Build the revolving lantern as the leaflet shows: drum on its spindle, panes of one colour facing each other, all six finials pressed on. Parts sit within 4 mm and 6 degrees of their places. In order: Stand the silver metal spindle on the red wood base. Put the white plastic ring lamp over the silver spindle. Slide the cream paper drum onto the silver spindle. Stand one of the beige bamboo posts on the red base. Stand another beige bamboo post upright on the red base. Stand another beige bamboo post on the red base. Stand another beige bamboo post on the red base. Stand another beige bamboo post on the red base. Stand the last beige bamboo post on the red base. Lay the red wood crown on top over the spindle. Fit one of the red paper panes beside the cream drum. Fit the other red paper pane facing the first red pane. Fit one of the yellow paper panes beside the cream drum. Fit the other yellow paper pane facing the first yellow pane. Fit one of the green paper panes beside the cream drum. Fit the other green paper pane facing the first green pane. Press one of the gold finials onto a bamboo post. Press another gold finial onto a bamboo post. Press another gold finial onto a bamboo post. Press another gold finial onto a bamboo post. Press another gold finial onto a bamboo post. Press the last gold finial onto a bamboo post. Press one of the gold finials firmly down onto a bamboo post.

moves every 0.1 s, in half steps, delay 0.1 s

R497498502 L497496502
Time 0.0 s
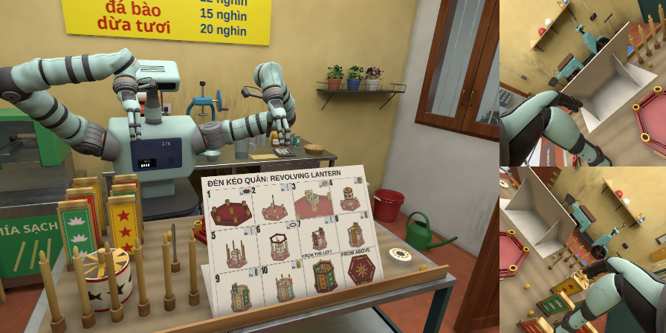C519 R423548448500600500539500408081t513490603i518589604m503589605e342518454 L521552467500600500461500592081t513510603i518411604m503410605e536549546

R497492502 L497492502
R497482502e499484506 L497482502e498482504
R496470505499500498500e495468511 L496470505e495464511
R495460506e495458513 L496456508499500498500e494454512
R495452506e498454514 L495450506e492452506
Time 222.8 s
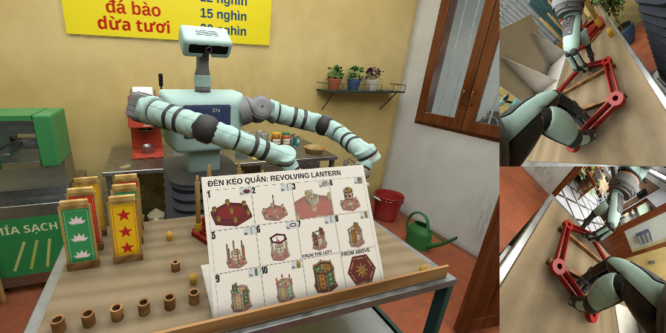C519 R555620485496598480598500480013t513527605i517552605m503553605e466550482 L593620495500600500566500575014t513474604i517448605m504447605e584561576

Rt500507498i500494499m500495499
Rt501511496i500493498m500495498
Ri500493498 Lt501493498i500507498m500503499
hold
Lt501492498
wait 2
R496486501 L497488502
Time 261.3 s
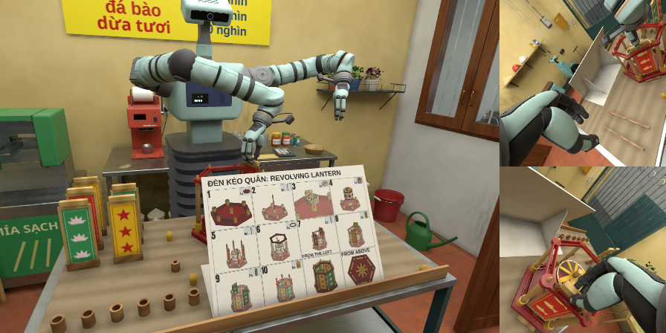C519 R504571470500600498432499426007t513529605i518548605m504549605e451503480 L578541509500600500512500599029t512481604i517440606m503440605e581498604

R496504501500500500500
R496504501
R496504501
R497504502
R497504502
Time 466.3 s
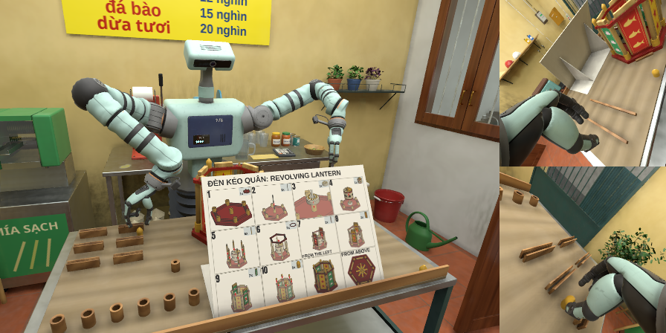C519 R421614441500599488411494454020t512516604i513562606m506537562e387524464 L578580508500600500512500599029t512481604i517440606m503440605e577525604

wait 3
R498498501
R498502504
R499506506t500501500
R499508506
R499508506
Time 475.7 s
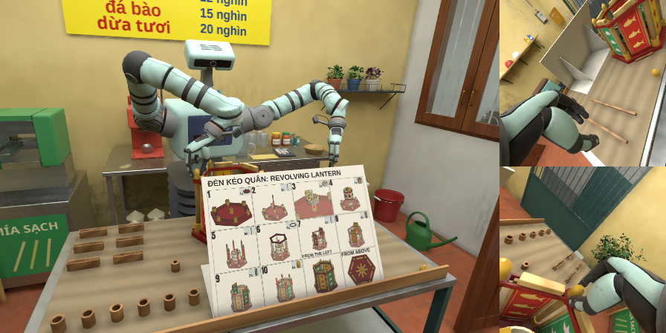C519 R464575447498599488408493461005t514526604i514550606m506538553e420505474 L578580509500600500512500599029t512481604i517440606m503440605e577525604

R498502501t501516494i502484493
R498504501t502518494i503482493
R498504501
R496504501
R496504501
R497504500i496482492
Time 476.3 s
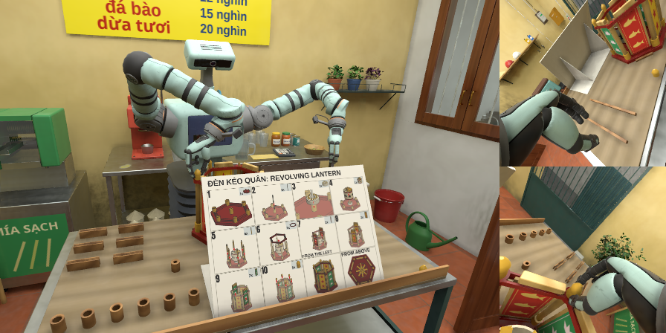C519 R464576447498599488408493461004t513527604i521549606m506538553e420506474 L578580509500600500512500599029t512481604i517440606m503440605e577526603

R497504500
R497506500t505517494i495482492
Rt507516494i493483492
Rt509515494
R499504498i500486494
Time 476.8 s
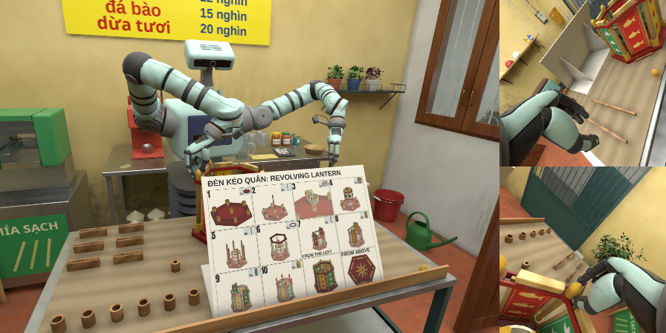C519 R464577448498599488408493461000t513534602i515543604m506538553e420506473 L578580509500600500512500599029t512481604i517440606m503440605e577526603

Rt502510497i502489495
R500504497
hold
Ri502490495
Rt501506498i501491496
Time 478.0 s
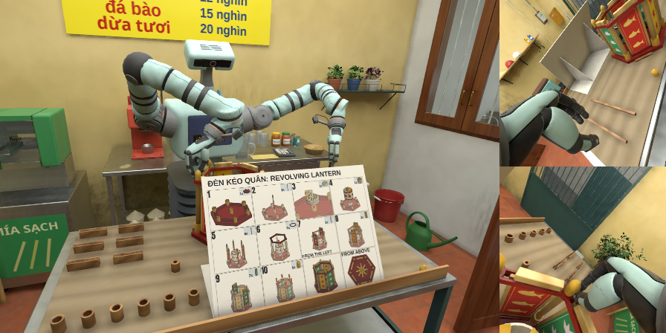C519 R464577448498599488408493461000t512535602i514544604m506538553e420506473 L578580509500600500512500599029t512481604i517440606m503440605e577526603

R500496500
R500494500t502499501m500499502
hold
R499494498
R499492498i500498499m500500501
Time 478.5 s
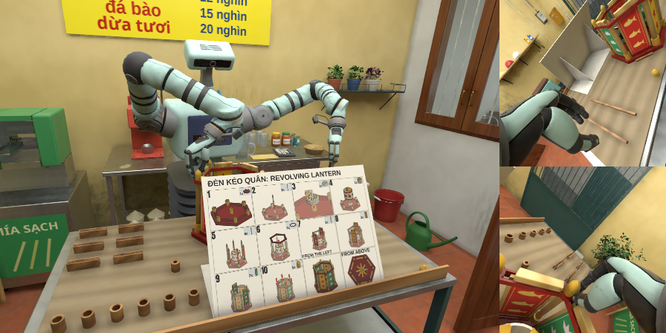C519 R464576448498599488408493461000t512533603i514544605m506537555e420506474 L578580509500600500512500599029t512481604i517440606m503440605e577526603

Rt501499500i500499500m500500501
Rt501498500m500500502
Ri500499500m500500502
R498496501i500499500m500500503
Rt501498501i500500499
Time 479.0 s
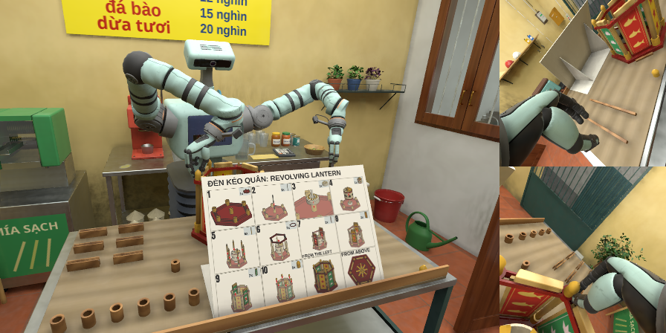C519 R464576448498599488408493461000t512531603i514545605m506537558e420505474 L578580509500600500512500599029t512481604i517440606m503440605e577526603

Rt501499501i500499500m500500502
hold
Rt501502499i500497499
Rt501501500i501498499
hold
R497498500i500499500
R499498498t500500499i499500500
R499498496t500499500i500501500
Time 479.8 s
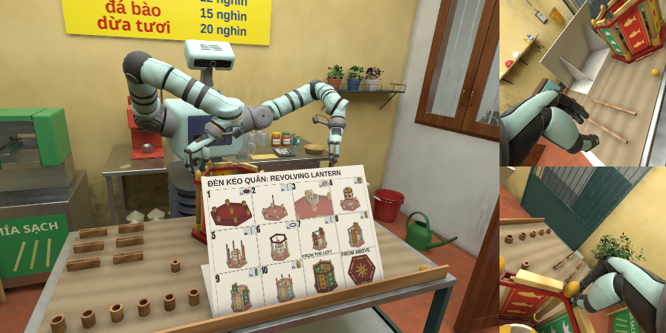C519 R464576447498599488408493461000t512531604i514545605m506537559e420505474 L578580509500600500512500599029t512481604i517440606m503440605e577525603

R499498496t500498500i500502500
R501498494t500499500i500499500
R503498493t501499500i500500499
R503498493t502494500i500505499
R501498494t503489500i499511498m500500502
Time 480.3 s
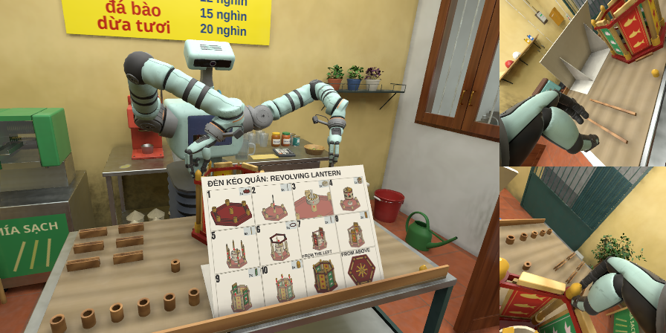C519 R465576446498599488408493461004t510527604i513550606m506537559e421506474 L578580509500600500512500599029t512481604i517440606m503440605e577526603

Rt503488500i499511499
Rt501493501
Rt500500501i500502501m499500501
Rt500503500i501499501
Rm500500501
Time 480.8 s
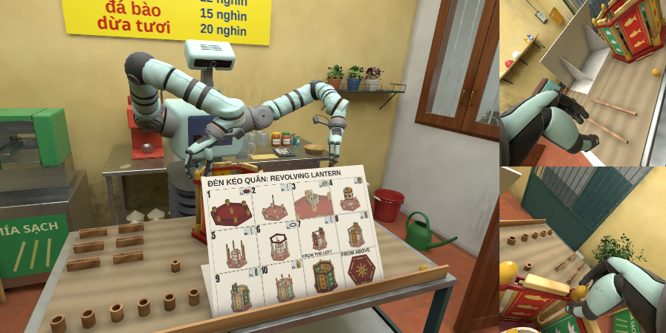C519 R465576446498599488408493461017t513519605i513560605m505537561e421506474 L578580508500600500512500599029t512481604i517440606m503440605e577525604

Ri500498500m500500501
Rt500502500
R496496501t500503499i500497499
R495496503t499500500i500499500
hold
R495498503t500503500i500496500m500500499
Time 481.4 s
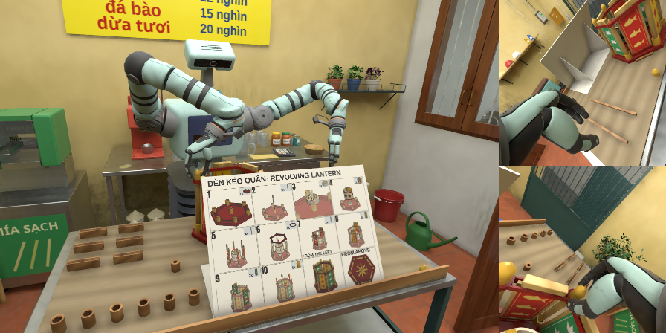C519 R465575446498599488408493461013t513522604i513557605m505537562e421505474 L578580508500600500512500599029t512481604i517440606m503440605e577525604

Rt501508498i501491498m500500497
Rt500502500i500498500m500500501
Rt500502500i500498500m500500501
Rt500504499i500495499m500500499
Rt501509498i501491497
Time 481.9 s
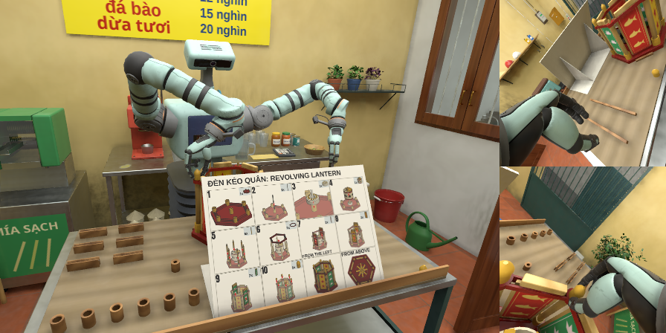C519 R465576446498599488408493461007t513525604i513553605m505537562e421505474 L578580508500600500512500599029t512481604i517440606m503440605e577525603

Rt500506499i500494498m500500497
Rt500504499i500497499m500500497
Rt500502500i500499500
Rt500501500m500500497
Ri500499500m500500499
Rt500501500m500500501
Rt500505499i501495499m500500501
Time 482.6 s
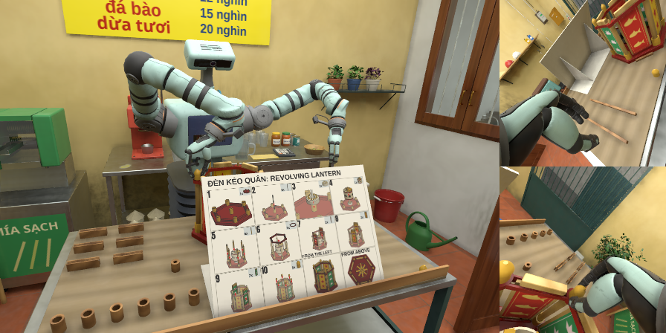C519 R465575446498599488408493461007t513525604i513553605m505537557e421505474 L578580509500600500512500599029t512481604i517440606m503440605e577525603

Rt500508498i501493498m500500499
Ri501493498m500500497
Rt501508498i501492498
Rm500500498
Rm500501498
Rt501508498
hold
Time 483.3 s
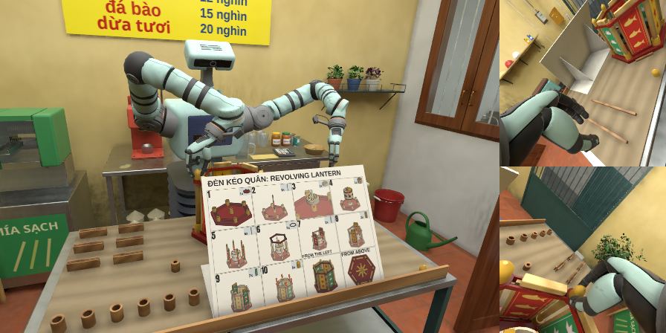C519 R465575446498599488408493461005t513527604i513551605m506538553e421505474 L578580509500600500512500599029t512481604i517440606m503440605e577525603

Rt501509497i502491497
R497500502t501513496i502487496
R497502502i502487495
R497504502t501513496i502486495m500500499
R496506501
hold
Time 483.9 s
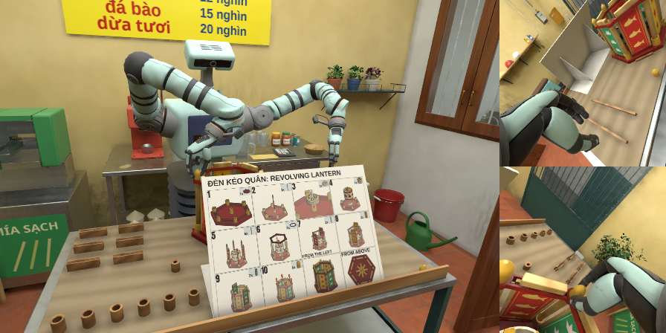C519 R465576446498599488408493461005t513527604i513551605m506538553e421506474 L578580509500600500512500599029t512481604i517440606m503440605e577525603

R497504500
R497506500
hold
hold
R497502502
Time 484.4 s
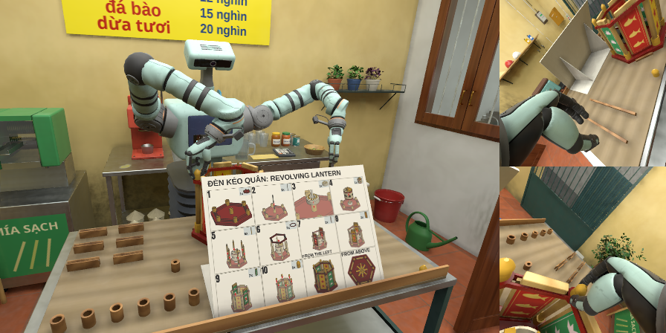C519 R465577446498599488408493461003t513528604i514550604m506538552e421506473 L578580509500600500512500599029t512481604i517440606m503440605e577526603

R497504502
hold
hold
R497506500
hold
hold
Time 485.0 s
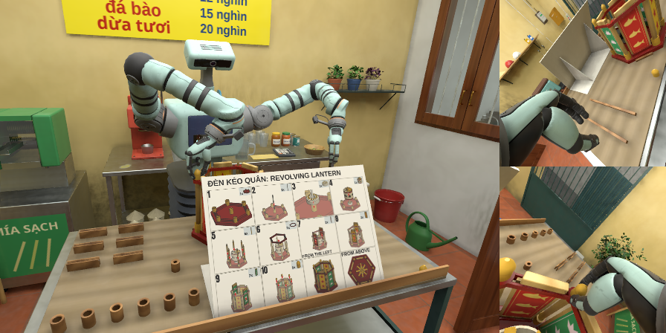C519 R465577446498599487408493461002t513529603i514550605m506538552e421506473 L578580509500600500512500599029t512481604i517440606m503440605e577526603

R496504501i502489496
R496500501t501510497i501490497
R496498501
R496496501t501508498i501492498
R497494502
R497492502i501492497
R497492502t501510497i501490496
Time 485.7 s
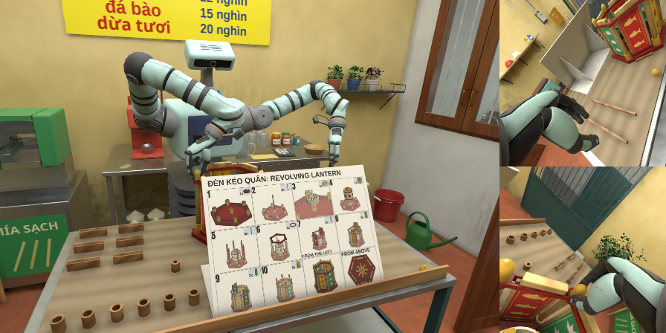C519 R465576446498599488408493461003t513528604i513550605m506538552e421506474 L578580508500600500512500599029t512481604i517440606m503440605e577525603

R497494502
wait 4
R497496502
hold
hold
hold
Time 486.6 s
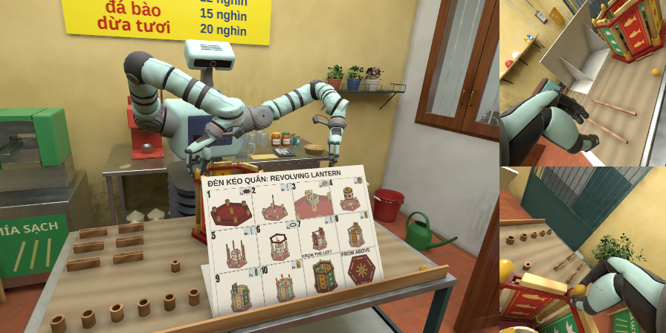C519 R465575446498599488408493461003t513528604i513550605m506538552e421505474 L578580508500600500512500599029t512481604i517440606m503440605e577525604

R497500500
R497502500
R497502502
R497502502
hold
hold
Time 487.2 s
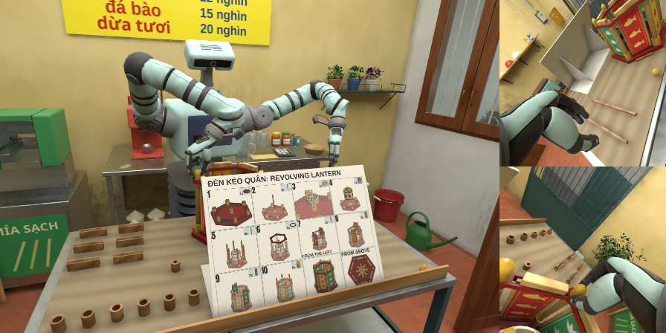C519 R465576446498599488408493461003t513528604i513550605m506538552e421506474 L578580509500600500512500599029t512481604i517440606m503440605e577525604

hold
Lt500502501i500497501m500502499
Lt500510501i499488501m501512491
Lt500520501i497479500m501522475
Lt501525499i496477498m501520465
Lt501520498i497482497m501511468
Lm501502484
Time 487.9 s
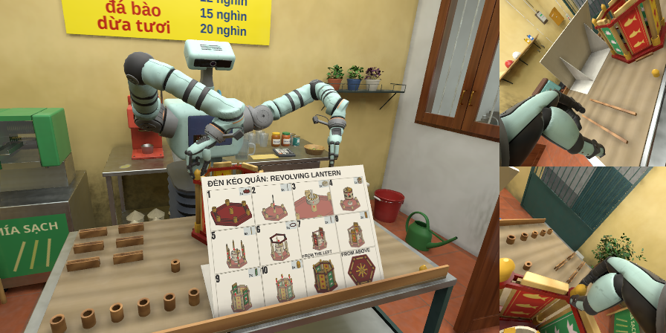C519 R465576446498599488408493461003t513528604i513550605m506538552e421506474 L578580509500600500512500599051t513503605i514417606m504462576e577525603

Lm501502494
Lt500502499m500501496
Rt501509498i501492498
Rt501504499i501497499
Rt500499500i500501500
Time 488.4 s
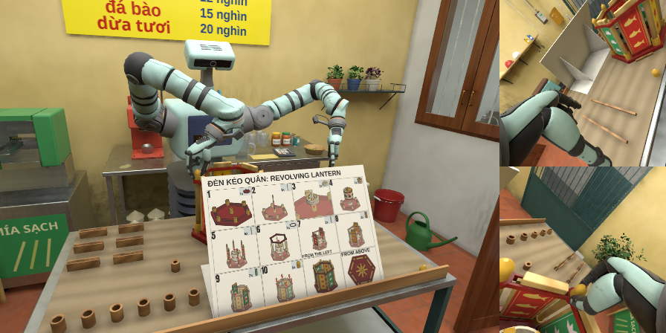C519 R465576446498599488408493461003t513528604i513550605m506538552e421506474 L578580509500600500512500599060t513510603i513411604m505464563e577525603

Rt500498500
Rt500498500i500501500
Rt500498500i500501500
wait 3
Rt500497500i500504500m500499503
Rt500496500m500499506
Ri499504500m500498506
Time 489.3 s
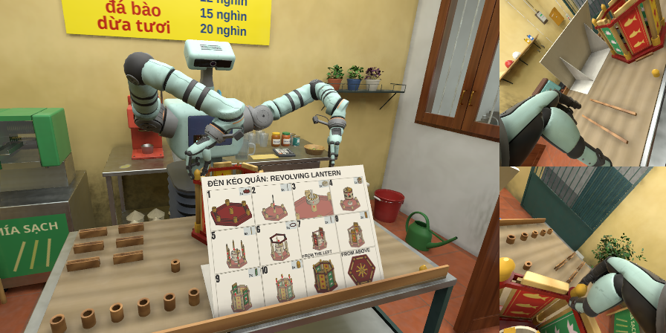C519 R465577446498599488408493461009t513524604i513554605m506537554e421506474 L578580509500600500512500599061t513511603i513411604m505464562e577525604

Rm500499506
Rt500498500i499503500m500500502
Ri500502500m500500502
R496488501m500500502
R496476501t500498500i500501500
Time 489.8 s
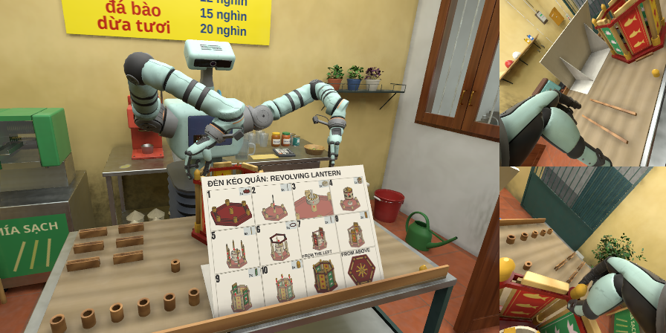C519 R465576446498599488408493461014t512520604i513559605m506536560e421505474 L578580508500600500512500599061t513511603i513411604m505464562e577525603

R497462502m500501501
R497450502t500498500i500502500m500501501
R487442502500498500500
R474440501500494500500
R454450501503486500500
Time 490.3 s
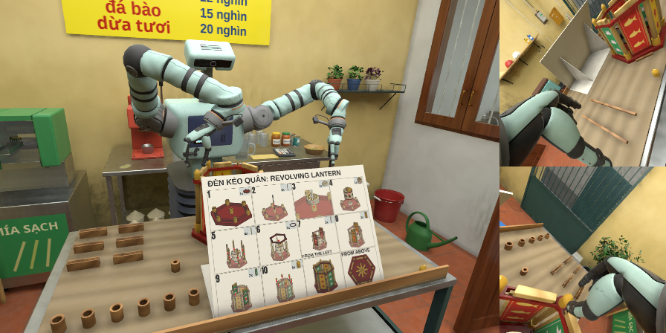C519 R463564446498599488409493460018t512518604i513561605m506536562e416498479 L578580509500600500512500599061t513511603i513411604m505464562e577525604

R436464499503480500500
R424474497503476500500
R419482496504474502500
R419484496504474502500
R420482498504476502500t500499500
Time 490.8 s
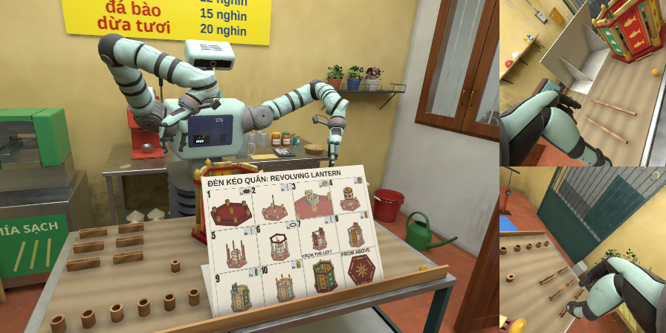C519 R445556445500600490420494441018t512518604i513561605m506536562e392494484 L578580508500600500512500599061t513511603i513411604m505464562e577526603

R418482499504474502500e404514524
R418482499504474502500i500501500e397530521
R416480499504474502500e399544520
R414482497504474502500e401554523
R417482497501474502500e409560528
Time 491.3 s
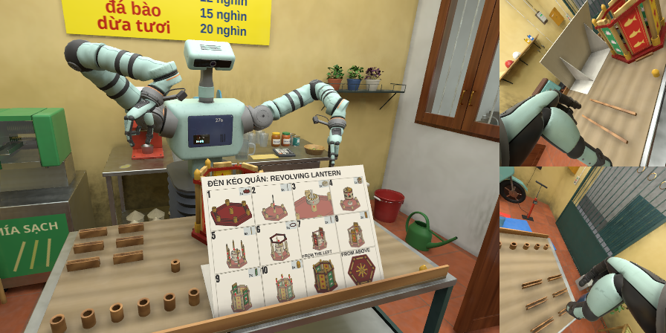C519 R420551443501600495439496420019t512518604i513562605m506536562e363503490 L578580509500600500512500599061t513511603i513411604m505464562e577526603

R422480497502474503500
R422480497504476502500e430566533
R420480498504474502500t500499500
R419480496504474502500
R419482493504474502500
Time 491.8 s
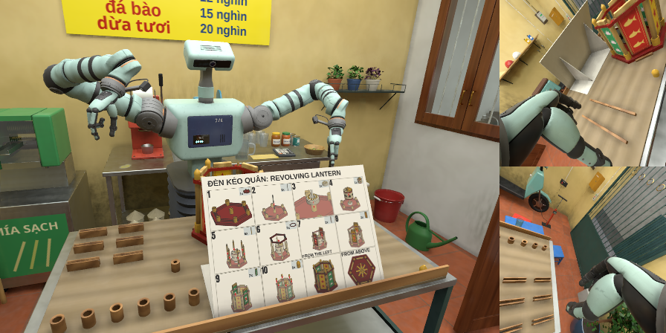C519 R400547442501600497459498409019t512517604i513562605m506536562e343523500 L578580508500600500512500599061t513511603i513411604m505464562e577526603

R428486495502478503500
R440490498502482503500
R457492501501486502500e483522522
R471492501501490502500
R485492503501494502500
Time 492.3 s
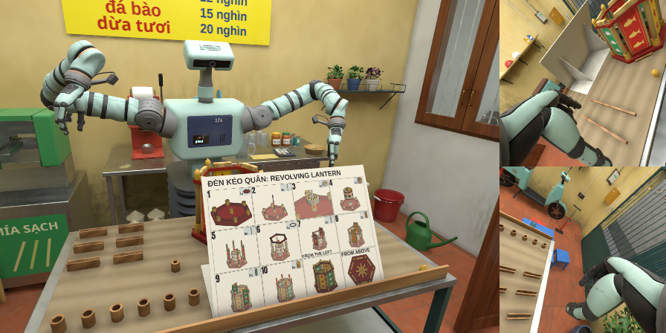C519 R384544440501600500477500403020t512517604i513562605m506536562e336532506 L577580508500600500512500599061t513511603i513411604m505464562e578526603

R495496503
hold
hold
hold
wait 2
R501494504
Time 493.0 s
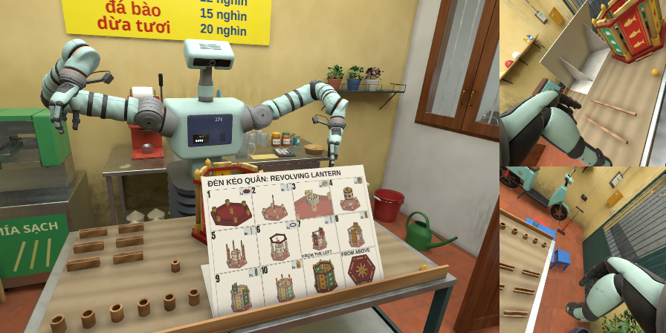C519 R382544440500600500478500402020t512517604i513562605m506536562e336533506 L577580508500600500512500599061t513511603i513411604m505464562e578526603

R502494503
hold
hold
L491500501500498500500t500499501i499501501
L482506498498496501500t500497501i499503501
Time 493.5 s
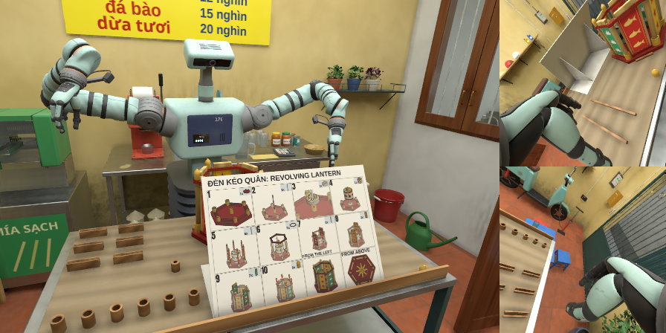C519 R383544440500600500478500402020t512517604i513562605m506536562e336533506 L577580508500600500511500599060t513510603i513411604m505464562e578526603

L472510495497494500500
L461516493499490498500t500494501i500505501
L449522490500488500500t500493502i500507502
L442526487498488501500t500496500i500503500
L440524484497486500500t500497500i500503500
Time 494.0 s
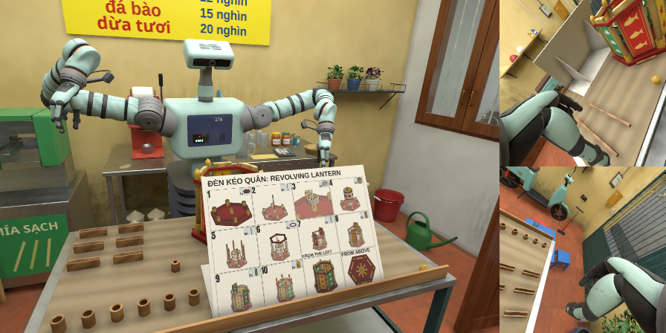C519 R383544440500600500478500402020t512517604i513562605m506536562e336533506 L565586505500600499502501600050t513503605i513418606m505464562e583537600

L438522485497484500500t500497500i500503500
L438524488497486500500t500499500i500501500
L438526488498486501500t500495500i500504500
L440528488498486501500
L443530489497486500500t500494500i500505500
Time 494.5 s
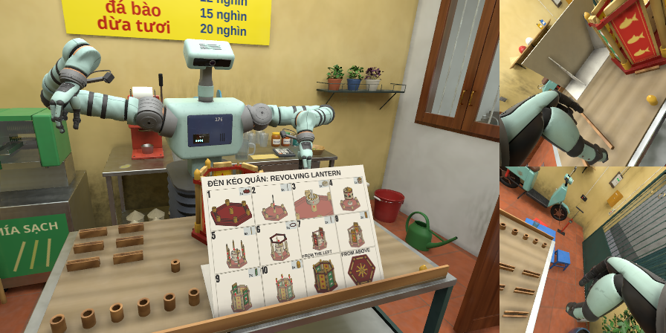C519 R383543440500600500478500402020t512517604i513562605m506536562e336533506 L547595500501600497487503599041t513498605i513424606m505464562e588555586

L440528488497484500500t500491500i500509500
L438526488498486501500t500498500i500502500e492564420
L436528489498490501500e472618419
L438530492497492500500t500497500i500502500e432686425
L445532495497492500500t500491500i500509500e416670444
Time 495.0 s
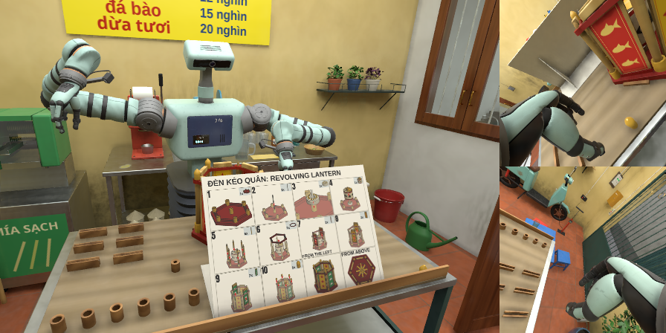C519 R383543440500600500478500402020t512517604i513562605m506536562e336533506 L531603496501600495477505597036t513494605i513427606m505464562e581585565

L449536497t500499500i500502500e433600461
L459536497t500494499i500506499m500500498
L473534497t500499500m500499500
L488528501t500497500i500505500
L498520504t500501500i500501500m500500501
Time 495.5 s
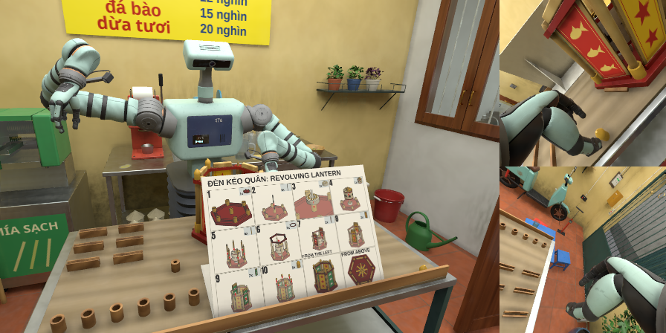C519 R382544440500600500478500402020t512517604i513562605m506536562e336533506 L522613495502600495475505597025t513487605i513436605m505463562e570601560

L502510503t500495500i501504500
Lt500498500i500501500
Li500502500
Lt500494499i500506499m500500499
Lt499499500i499500500m500500501
